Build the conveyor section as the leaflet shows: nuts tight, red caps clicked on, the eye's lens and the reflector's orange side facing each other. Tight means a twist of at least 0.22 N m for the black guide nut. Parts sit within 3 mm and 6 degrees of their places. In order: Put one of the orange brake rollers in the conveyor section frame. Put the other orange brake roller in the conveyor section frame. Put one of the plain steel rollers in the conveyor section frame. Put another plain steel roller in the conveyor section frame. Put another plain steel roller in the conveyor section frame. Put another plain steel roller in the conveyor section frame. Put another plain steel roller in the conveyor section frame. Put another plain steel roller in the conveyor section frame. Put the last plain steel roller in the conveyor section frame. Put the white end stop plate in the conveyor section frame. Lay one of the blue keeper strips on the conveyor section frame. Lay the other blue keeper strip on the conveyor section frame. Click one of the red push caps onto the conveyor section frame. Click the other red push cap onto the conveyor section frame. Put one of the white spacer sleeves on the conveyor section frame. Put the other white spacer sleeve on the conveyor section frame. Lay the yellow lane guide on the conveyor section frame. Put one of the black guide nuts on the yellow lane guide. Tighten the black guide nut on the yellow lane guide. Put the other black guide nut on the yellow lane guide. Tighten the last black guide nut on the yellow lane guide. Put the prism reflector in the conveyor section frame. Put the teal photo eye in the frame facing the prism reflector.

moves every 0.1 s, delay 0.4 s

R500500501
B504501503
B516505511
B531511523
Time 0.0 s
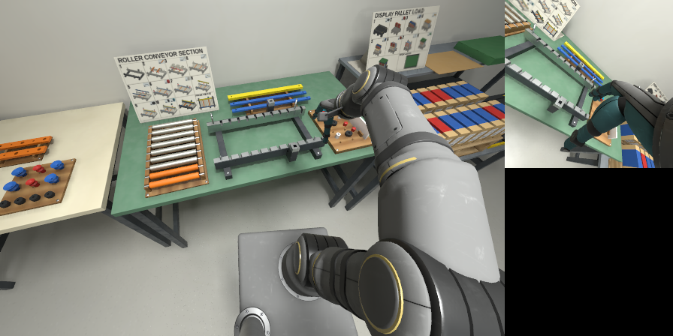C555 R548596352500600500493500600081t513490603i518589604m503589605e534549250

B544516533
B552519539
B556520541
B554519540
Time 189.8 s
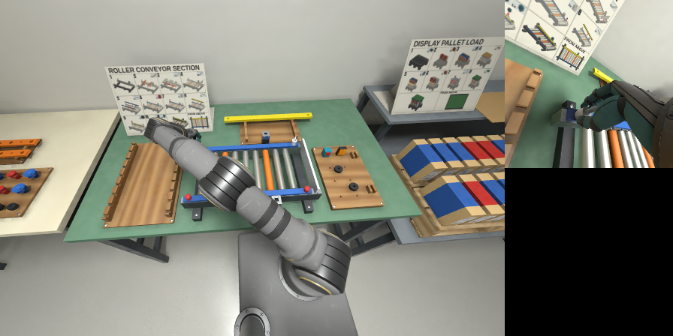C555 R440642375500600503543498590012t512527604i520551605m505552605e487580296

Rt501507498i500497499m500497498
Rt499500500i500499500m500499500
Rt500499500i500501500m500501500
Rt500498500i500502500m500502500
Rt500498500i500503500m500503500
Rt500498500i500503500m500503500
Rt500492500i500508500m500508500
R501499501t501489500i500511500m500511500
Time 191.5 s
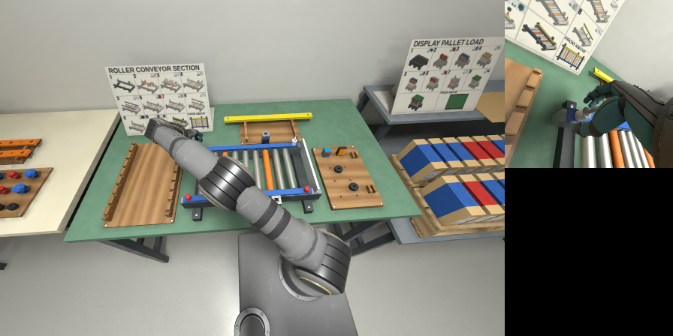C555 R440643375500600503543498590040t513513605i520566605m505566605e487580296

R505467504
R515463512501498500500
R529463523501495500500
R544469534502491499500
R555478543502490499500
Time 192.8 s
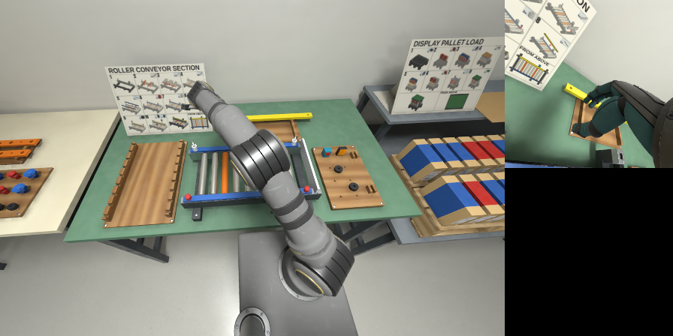C555 R469626399501600507525493597041t513513605i520566605m505566605e502568301

R560522546504489500500
R559524546503489500500
R557527544503490500500
R553530542503490500500
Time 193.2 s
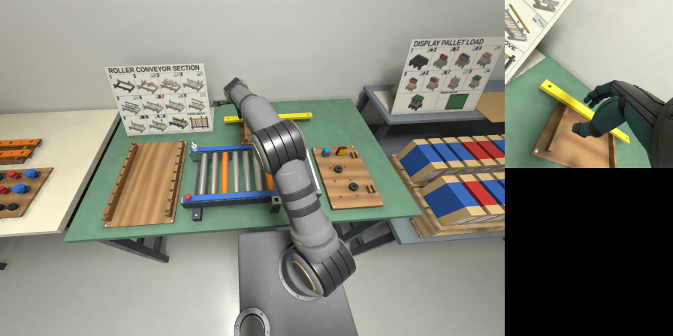C555 R489631415501599510512490599041t513513605i520566605m505566605e511569310

R545530535503492501500
R533528525503494501500
R520521515
R509512507
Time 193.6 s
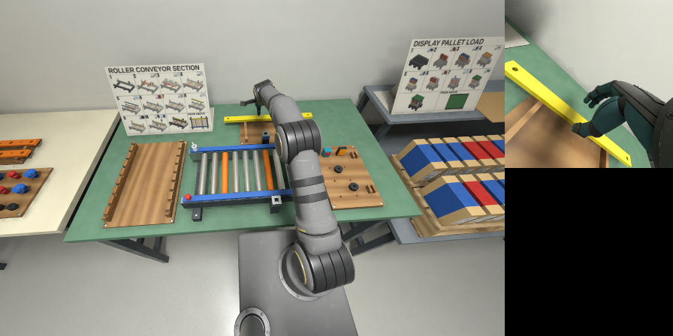C555 R508640430500599513500487599041t513513605i520566605m505566605e523577321

R503505502
hold
hold
hold
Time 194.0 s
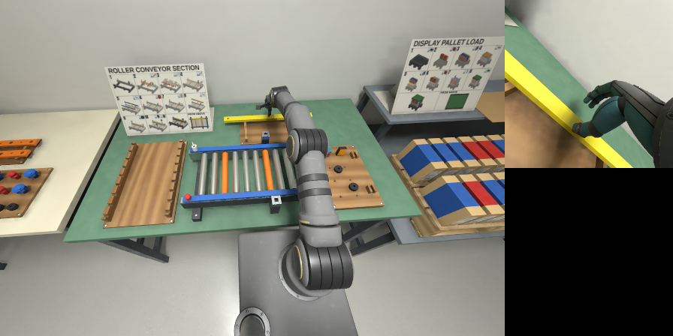C555 R518648438499599515493484599041t513513605i520566605m505566605e532590328

hold
hold
hold
R499500500
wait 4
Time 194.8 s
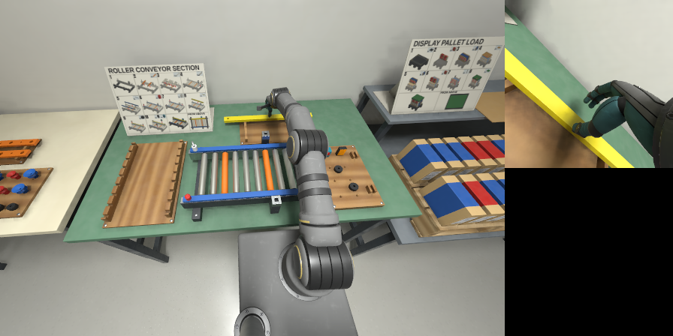C555 R519649438499599516493484598041t513513605i520566605m505566605e533591329

R501505499500500499500
R501511498
R501517498500499499500
R501518498
R501517499
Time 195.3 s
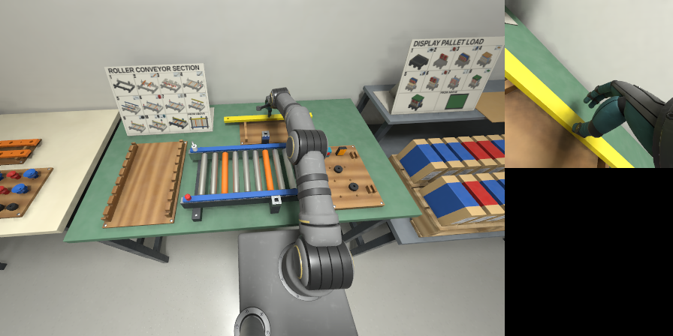C555 R518649438499599516493484598041t513513605i520566605m505566605e533591329

R501514500
R501509500
hold
R500501500
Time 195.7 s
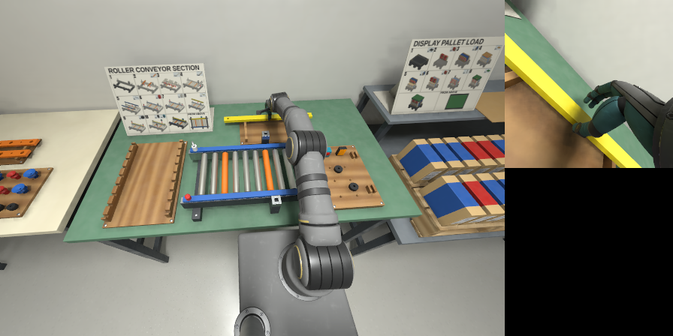C555 R519655438500599516492484598041t513513605i520566605m505566605e532592329

hold
hold
hold
Rt500507500i498497500m498497501
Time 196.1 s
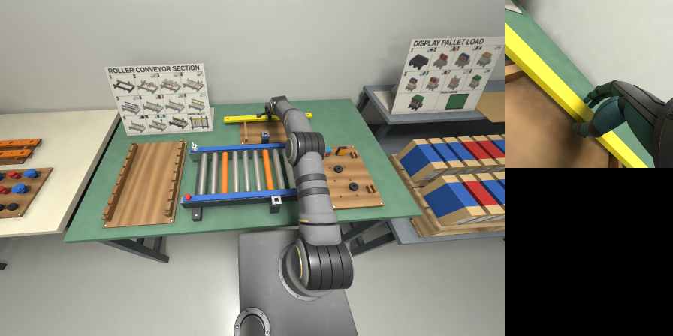C555 R519658438500599516492484598041t513513605i520566605m505566605e532594330

Rt500508500i499494500m498494499
Rt500508500
Rt501508499i500494499m499494498
Rt501508500i500494499m500495499
Rt500509499i500494499m500494498
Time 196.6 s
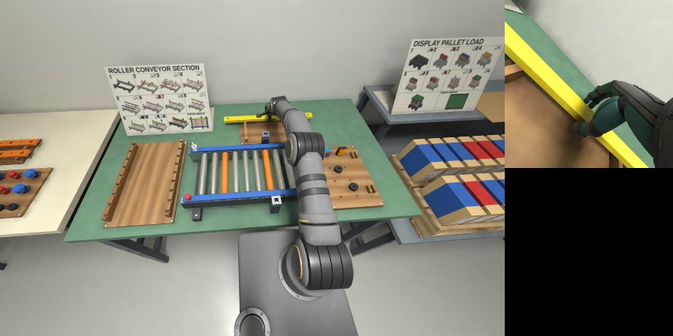C555 R519658438500599516492484598037t513515605i519565605m504565606e532594330

Rt499510499i500494499
hold
hold
hold
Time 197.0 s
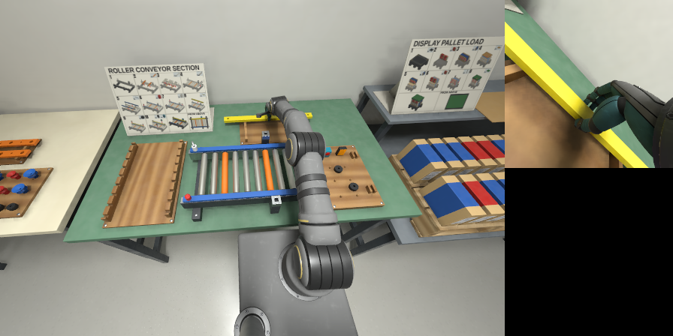C555 R519658438500599516492484598027t513521605i519560605m503560604e532594330

hold
hold
R501500500
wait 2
R501492500
R501484500
R501475500500500500500
R501471500
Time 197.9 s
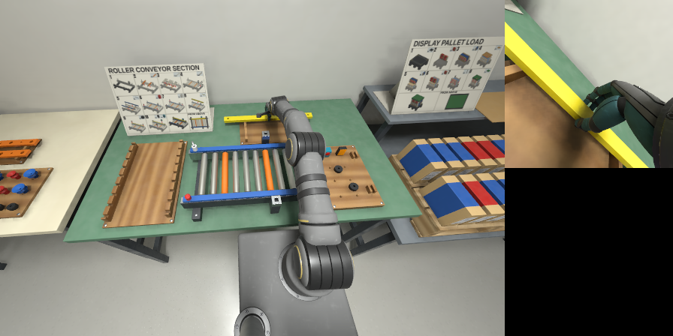C555 R519658438500599516492484598026t513521605i520560605m503560604e532594330

R501471500
R501475500
R500483499
hold
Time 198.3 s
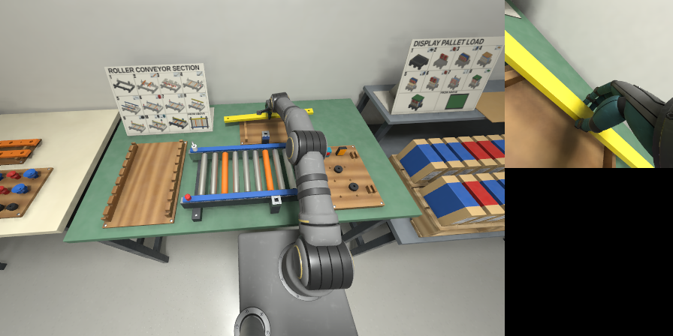C555 R519653438500599516492485598026t512520606i520559605m503559604e533592329

hold
hold
R497494492
R492488483
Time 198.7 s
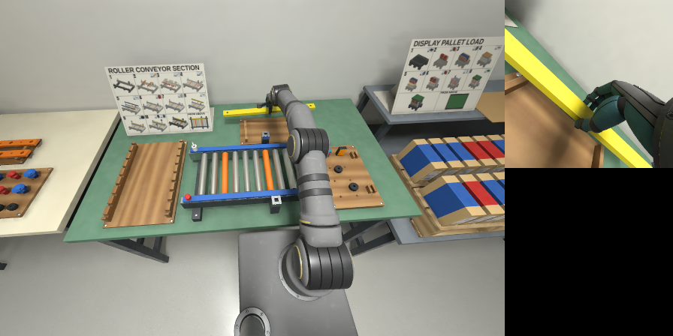C555 R519646438500599516492484598026t512520606i520559605m503559604e533589328

R484481467499501500500
R478478454
R474477443498501500500
R472477437498501501500
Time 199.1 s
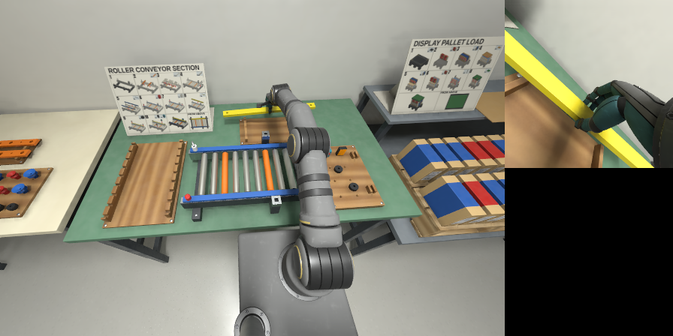C555 R518645436500599516492484598026t512520606i520559605m503559604e533588327

R471478435497501501500
R470480434
R470481434497501500500
R469483434497501500500
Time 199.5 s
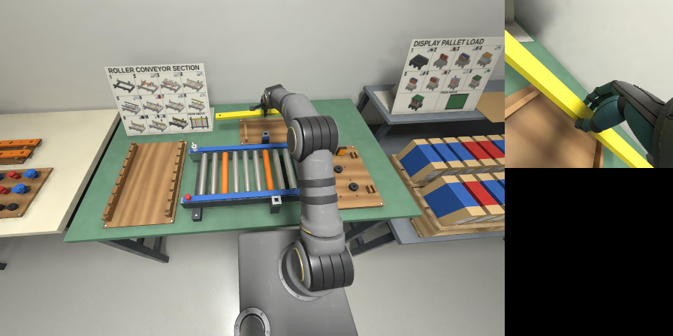C555 R512639424500599515493485599026t512520606i520559605m503559604e529572318

R470485436497501500500
R473489441
R478495452498501500500
R485501466
